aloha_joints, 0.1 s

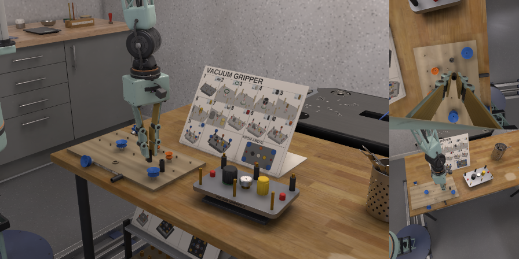R joints -31 54 119 2 6 45, 588 340 74, 0 1 -100, -26 -97 -1, 15. Torso joints 252. Base. Camera 1532 -523 650, -61 70 -37, 75 66 0
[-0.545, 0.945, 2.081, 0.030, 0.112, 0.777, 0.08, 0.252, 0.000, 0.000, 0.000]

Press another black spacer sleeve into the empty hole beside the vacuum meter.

[-0.542, 0.902, 2.086, 0.023, 0.153, 0.781, 0.04, 0.252, 0.000, 0.000, 0.000]
